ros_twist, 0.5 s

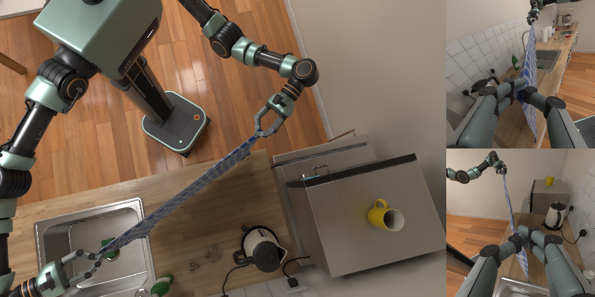R 414 -627 464, 47 77 -42, 85 -53 -2, 0, tips 0 5 141, 12 3 147, -12 4 147. L 632 -47 450, -12 -93 -35, -94 22 -26, 0, tips 0 2 144, 12 1 144, -12 -2 147. Camera 627 -266 1225, -9 14 -99, 85 52 0

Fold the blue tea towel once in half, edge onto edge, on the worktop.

right_twist: {linear: {x: -0.034, y: 0.015, z: 0.015}, angular: {x: 0.00, y: 0.07, z: 0.14}}
right_gripper: {position: 0.000}
right_thumb: {thumb_x: 0.000, thumb_y: 0.000, thumb_z: 0.000}
right_index: {index_x: 0.000, index_y: 0.000, index_z: 0.000}
right_middle: {middle_x: 0.000, middle_y: 0.000, middle_z: 0.000}
left_twist: {linear: {x: -0.029, y: 0.012, z: 0.003}, angular: {x: 0.01, y: 0.07, z: -0.09}}
left_gripper: {position: 0.000}
left_thumb: {thumb_x: 0.000, thumb_y: 0.000, thumb_z: 0.000}
left_index: {index_x: 0.000, index_y: 0.000, index_z: 0.000}
left_middle: {middle_x: 0.000, middle_y: 0.000, middle_z: 0.000}
